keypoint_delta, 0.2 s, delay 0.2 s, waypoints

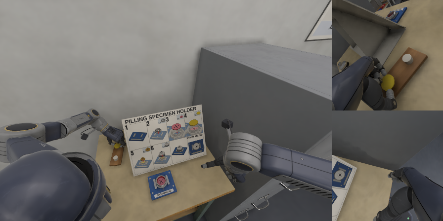R 198 470 233, -40 89 24, 92 39 9, 96, tips 15 -12 123, 21 106 124, 4 106 125, -13 107 122, -28 104 102. L -291 633 446, 0 100 0, -98 0 22, 22, tips 17 -20 106, 17 -70 108, 6 -44 73, -10 -40 66, -21 -39 59. Base. Camera 652, 0 62 78, 100 0 0

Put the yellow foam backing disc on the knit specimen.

R500499501501503497501501498 L500496499515500497483501504t500496499i500504499m500500495r500500495l501500497 B500500500
